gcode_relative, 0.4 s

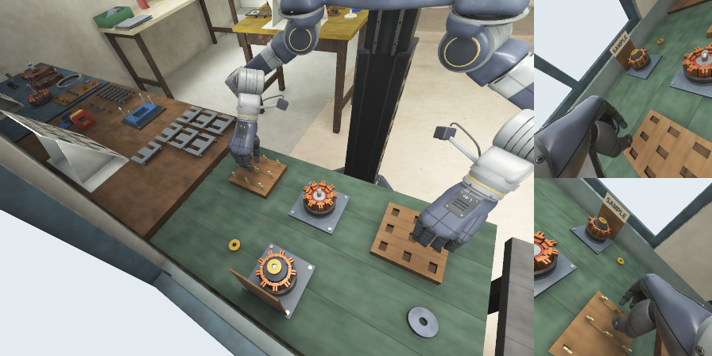R 432 -214 906, -1 0 -100, 99 13 -1, 13, tips 15 26 125, 15 64 126, 6 43 74, -10 40 66, -21 39 59. L 462 254 932, 0 0 -100, -91 42 0, 5, tips 15 -33 124, 16 -61 125, 7 -44 74, -10 -40 66, -22 -39 60. Base. Camera 780 165 1441, -46 -45 -77, -53 83 -17

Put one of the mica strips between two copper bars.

T1 G91 G1 X25.0 Y23.9 Z-27.4 A-0.2 B0.0 C-6.4 S7.0
T1 M100 (thumb) 0.1 -0.8 0.4
T1 M100 (index) 0.4 -0.2 -0.1
T1 M100 (middle) -0.2 -0.2 -0.1
T1 M100 (ring) 0.0 0.3 0.7
T1 M100 (little) -0.5 0.0 1.6
T2 G91 G1 X0.1 Y0.4 Z-0.2 A0.0 B0.0 C0.0 S4.4
